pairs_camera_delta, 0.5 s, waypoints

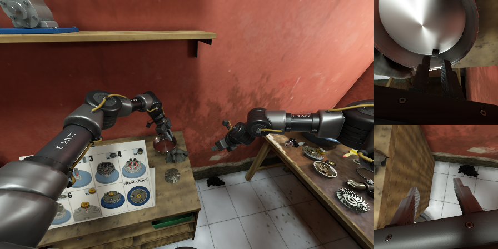R 171 120 679, -26 40 88, 86 -32 40, 55. L -102 82 789, 37 77 52, 23 -61 75, 19. Base. Camera 623, 0 -78 -63

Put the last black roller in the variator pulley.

R: position x=+0 y=+0 z=+0 | L: position x=+0 y=+24 z=+15 rotation rx=+0.0 ry=-0.8 rz=-0.6 | base forward=+0 left=+0 turn_left=+0.0
